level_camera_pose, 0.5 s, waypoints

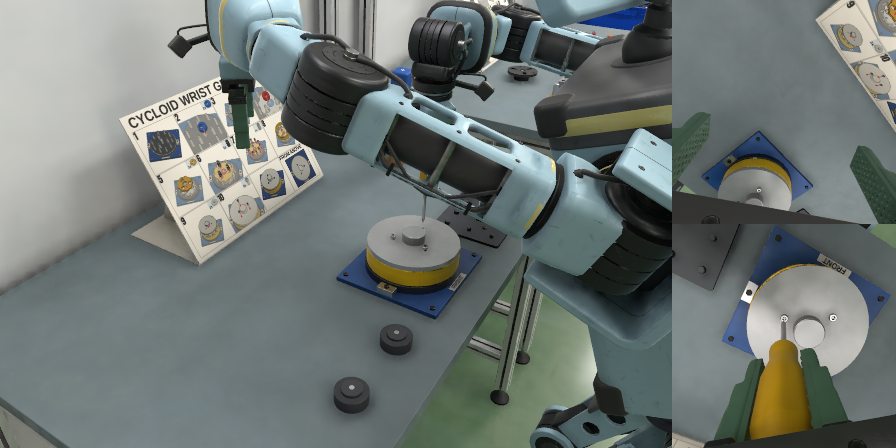R 157 481 940, 1 100 -2, 14 -2 -99, 27. L -146 386 889, 0 100 0, -7 0 100, 110. Base. Camera 688, 0 54 84, 100 0 0
R539620485501600498514498401027 L464597472500600500493500600110 B500500500

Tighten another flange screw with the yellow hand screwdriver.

R539621485501600499545499411000
